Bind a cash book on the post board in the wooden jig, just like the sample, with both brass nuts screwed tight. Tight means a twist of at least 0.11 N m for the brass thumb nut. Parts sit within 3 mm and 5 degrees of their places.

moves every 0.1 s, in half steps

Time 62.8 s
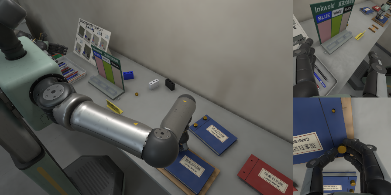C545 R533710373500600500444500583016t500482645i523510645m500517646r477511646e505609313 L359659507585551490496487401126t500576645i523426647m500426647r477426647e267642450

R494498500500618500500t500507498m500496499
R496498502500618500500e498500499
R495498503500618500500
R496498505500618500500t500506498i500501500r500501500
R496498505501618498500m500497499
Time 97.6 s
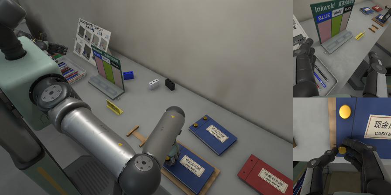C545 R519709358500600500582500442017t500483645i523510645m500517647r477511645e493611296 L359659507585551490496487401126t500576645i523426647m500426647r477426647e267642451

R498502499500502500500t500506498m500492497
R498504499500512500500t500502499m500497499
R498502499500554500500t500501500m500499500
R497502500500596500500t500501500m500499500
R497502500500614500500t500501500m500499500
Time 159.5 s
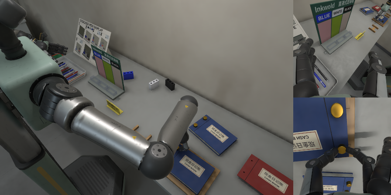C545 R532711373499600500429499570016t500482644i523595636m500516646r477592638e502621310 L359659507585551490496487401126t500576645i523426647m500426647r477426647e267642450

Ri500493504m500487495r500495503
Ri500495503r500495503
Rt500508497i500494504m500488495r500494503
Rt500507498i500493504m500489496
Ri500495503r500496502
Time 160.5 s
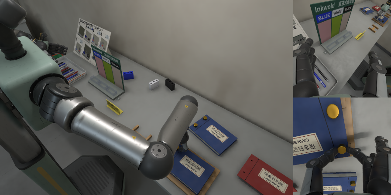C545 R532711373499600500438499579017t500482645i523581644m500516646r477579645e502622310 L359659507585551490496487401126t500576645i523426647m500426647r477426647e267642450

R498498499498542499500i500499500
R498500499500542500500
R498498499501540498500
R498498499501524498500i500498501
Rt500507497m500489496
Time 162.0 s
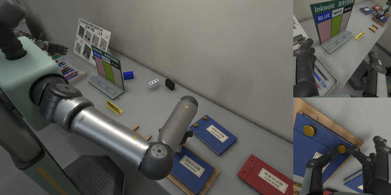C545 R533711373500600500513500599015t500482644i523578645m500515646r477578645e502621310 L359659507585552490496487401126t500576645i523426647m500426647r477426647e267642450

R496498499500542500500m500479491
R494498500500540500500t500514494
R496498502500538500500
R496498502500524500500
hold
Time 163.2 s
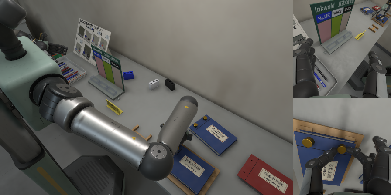C545 R533710373500600500543500590019t500480645i523577645m500517647r477578645e502622310 L359659507585551490496487401126t500576645i523426647m500426647r477426647e267642450

R497498500500492500500t500500499m500501500
R497498500500486500500t500498500m500503500
R497498500500452500500t500493500i500508496m500508500r500508496
R500496500500416500500t500489500i500516491m500509500r500514492
R498496499500398500500t500492500i500517491r500517489
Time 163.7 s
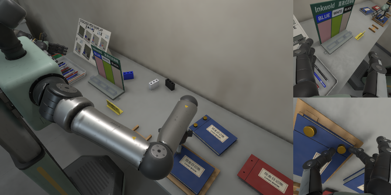C545 R532710373500600500498500600034t500473645i523587640m500525647r477587641e502622310 L359659507585551490496487401126t500576645i523426647m500426647r477426647e267642450

R498496499500392500500t500496500i500516489r500515489
R498494499502394501500i500511492r500511492
R498496499502402501500t500501500i500507494
R498502499501440498500r500504497
R498508499501476498500i500501499r500502498
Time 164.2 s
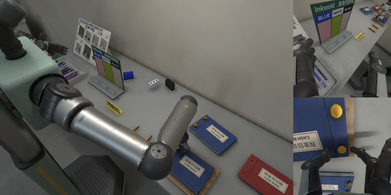C545 R532710373500600500429500571038t500471645i523599632m500527647r477601630e502621310 L359659507585551490496487401126t500576645i523426647m500426647r477426647e267642450

R498508499i500504497
Ri500504496
Ri500502498
hold
Rt500501501m500498500
R498500499t500504501m500494500
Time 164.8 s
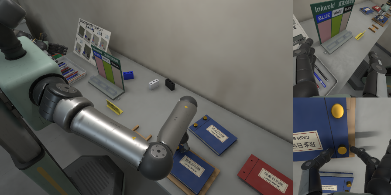C545 R532711373500600500429500570036t500472645i523602629m500526647r477602629e502622310 L359659507585551490496487401126t500576645i523426647m500426647r477426647e267642451

R497498500t500508500m500491500
R497498500t500511500
Rt500506500m500494500
Rt500506500m500495500
Rt500503499m500495499
Rt500511496i500496503m500484493r500497503
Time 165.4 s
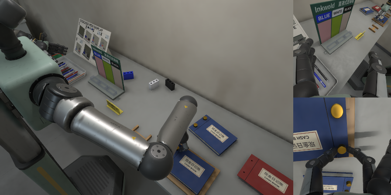C545 R532710373500600500429500570019t500480645i523602629m500517647r477602629e502621310 L359659507585551490496487401126t500576645i523426647m500426647r477426647e267642450

Rt500518492i500494505m500474487r500495504
Ri500494505r500494505
Ri500494505m500476489r500494505
Ri500494505r500494505
Rt500512496i500493505m500482493r500493505
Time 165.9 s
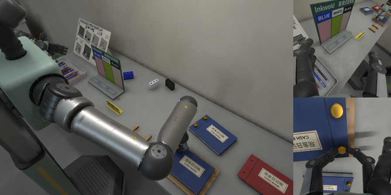C545 R532711373500600500429500570016t500482644i523594636m500515646r477595635e502621310 L359659507585551490496487401126t500576645i523426647m500426647r477426647e267642450

Rt500507498i500493504m500489496r500493504
Ri500493504r500493504
Ri500493504r500493504
Ri500493504r500493504
Ri500494503r500493504
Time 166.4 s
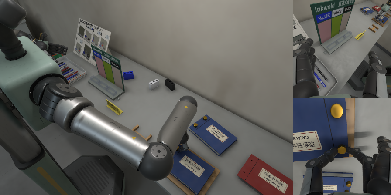C545 R532711373500600500429500570017t500481645i523584642m500516646r477584642e502621310 L359659507585551490496487401126t500576645i523426647m500426647r477426647e267642450

Ri500496502r500494503
Ri500497501m500489496r500495502
R498498499500502500500i500497501
R498498499500516500500
R498498499500530500500
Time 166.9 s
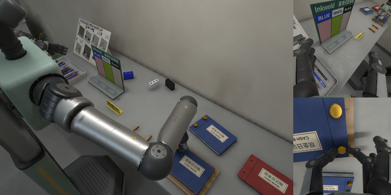C545 R532711373500600500432500573017t500481645i523578645m500516646r477577645e502621310 L359659507585551490496487401126t500576645i523426647m500426647r477426647e267642450

R498498499500536500500
R498498499500538500500e503494503
R498498499500538500500
R498498499500534500500
R498498499500522500500
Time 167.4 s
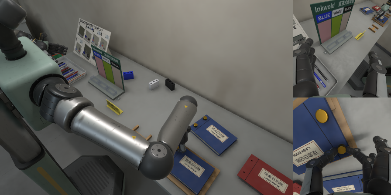C545 R532710373500600500460499592016t500481645i523578645m500516646r477577645e502621310 L359659507585551490496487401126t500576645i523426647m500426647r477426647e267642451

hold
Rt500509497m500486495
Rt500511496m500484494
R498498499500502500500t500513495m500481492
R498498499500518500500t500514494m500479491
R498498499500534500500t500515494
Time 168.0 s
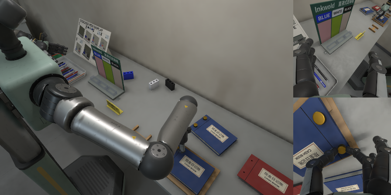C545 R532710373500600500468499595016t500482645i523578645m500515646r477577645e502621310 L359659507585551490496487401126t500576645i523426647m500426647r477426647e267642451

R498498499500540500500t500514494
R498498499498538499500
R496498499500524500500
R496498499500510500500
hold
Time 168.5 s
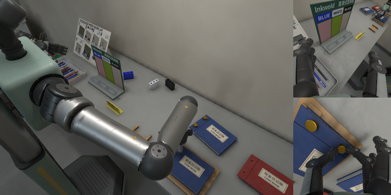C545 R533710373500600501493499600015t500482644i523578645m500515646r477577645e502621310 L359659507585552490496487401126t500576645i523426647m500426647r477426647e267642450

hold
R496498499500496500500t500510496m500485494
R496498499500494500500t500504499m500495498
R496498499500494500500t500499500m500501500
R497498500500494500500
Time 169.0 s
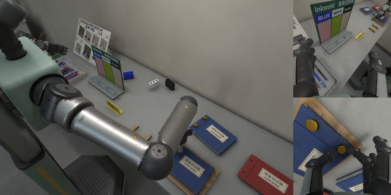C545 R533710373500600500491500600018t500481645i523578645m500516646r477577645e502621310 L359659507585552490496487401126t500576645i523426647m500426647r477426647e267642450

R497498500500492500500t500499500
R497498500500486500500m500500499
R497496500500450500500t500497500m500502500
R497494500500418500500t500493500i500508496m500508500r500508496
R498498499500438500500t500490499i500514492m500510500r500514493
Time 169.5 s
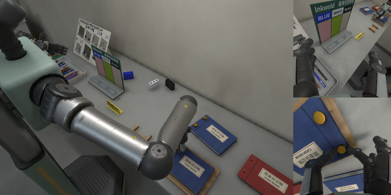C545 R532710373500600500456500590024t500477645i523579644m500519646r477579645e502621310 L359659507585551490496487401126t500576645i523426647m500426647r477426647e267642451

R498506499t500493500i500514492m500508500r500514492
R498508499500496500500t500497500i500513492r500513491
Ri500510493r500512491
Ri500509493r500510492
Ri500507495r500507495
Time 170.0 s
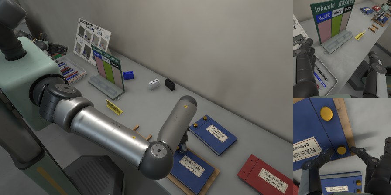C545 R532711373500600500446500584038t500472645i523598633m500527646r477599632e502621310 L358659507585551490496487401126t500576645i523426647m500426647r477426647e267642451

Rt500501500m500499500
R498500499t500504500m500495500
R498498499t500508500m500492500
Rt500511500m500490500
Rt500502499m500496499
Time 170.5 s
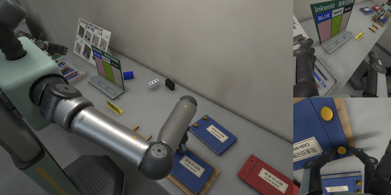C545 R532711373500600500446500584025t500477645i523602629m500520646r477603629e502621310 L359659507585551490496487401126t500576645i523426647m500426647r477426647e267642451

R498498499t500510497i500497503m500485495r500498502
Rt500518493i500494505m500474488r500495504
Rt500523490i500494505m500468483r500492506
Ri500494505r500493505
Rt500522490i500494505r500494505
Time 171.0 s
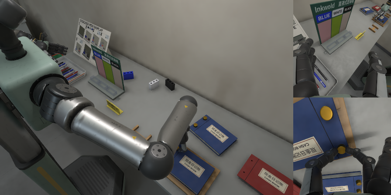C545 R532711373500600500446500584015t500482644i523597634m500514645r477595635e502621310 L359659507585552490496487401126t500576645i523426647m500426647r477426647e267642451

Ri500494505r500493504
Ri500494504r500493504
Rr500493504
Ri500497502r500493504
Ri500496502r500493504
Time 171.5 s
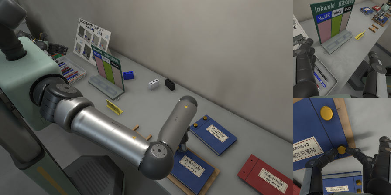C545 R532711373500600500446500584015t500482644i523589640m500515645r477586641e502621310 L359659507585552490496487401126t500576645i523426647m500426647r477426647e267642450

Rr500493504
hold
Ri500496502r500496501
Ri500495502
hold
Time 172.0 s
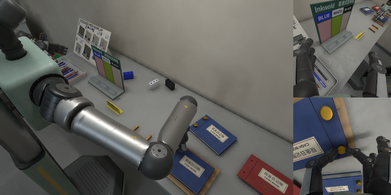C545 R532711373500600500446500584015t500482644i523583643m500515645r477577645e502621310 L359659507585552490496487401126t500576645i523426647m500426647r477426647e267642450

R498496499500504500500i500496502
R498496499500520500500
R497498500500536500500
R497498500500544500500
R500496500500546500500
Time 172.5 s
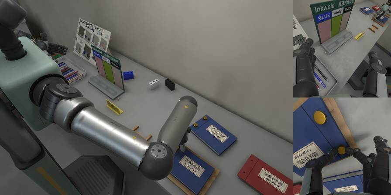C545 R532711373499600500467500594015t500482644i523579645m500514645r477577645e502621310 L359659507585551490496487401126t500576645i523426647m500426647r477426647e267642450

R500498500500548500500
R498498499498544499500
R497498500498528499500
hold
hold
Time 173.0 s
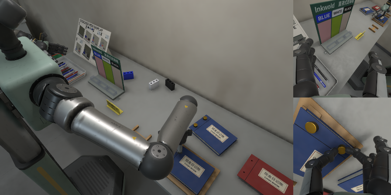C545 R532711373500600500496500600015t500482644i523579645m500515645r477577645e502622310 L359659507585551490496487401126t500576645i523426647m500426647r477426647e267642451

R500498500501516498500
R500498500501530498500
R498498499500534500500
R497498500500534500500
R496498502500522500500
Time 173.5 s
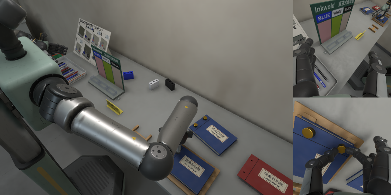C545 R533711373500600500518500598014t500482644i523579645m500514644r477577645e502622310 L359659507585552490496487401126t500576645i523426647m500426647r477426647e267642451

hold
hold
R494500500t500516493i500499500m500477489
Rt500506498m500492497
Rt500499500i500501500m500500501
R494496500i500501500m500501500
